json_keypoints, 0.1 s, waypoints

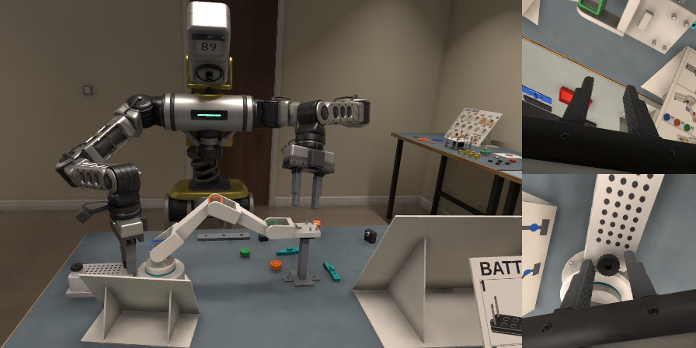R 504 -188 66, 0 0 -100, -89 -45 0, 37. L 557 214 232, 43 -13 -89, -13 97 -20, 37. Base. Camera 1268 3 513, -95 14 -28, 14 99 4
{"right": {"points": [503.8, -188.4, 186.3, 529.3, -175.7, 66.3, 478.2, -201.2, 66.3]}, "left": {"points": [505.0, 229.6, 338.9, 552.9, 242.1, 225.9, 560.5, 186.5, 237.6]}, "base": [0.0, 0.0, 0.000]}

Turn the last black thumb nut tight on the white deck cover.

{"right": {"points": [503.7, -188.2, 186.3, 524.4, -168.4, 66.3, 483.0, -207.8, 66.3]}, "left": {"points": [504.8, 229.4, 339.1, 552.1, 242.1, 225.9, 559.7, 186.4, 237.3]}, "base": [0.0, 0.0, 0.001]}
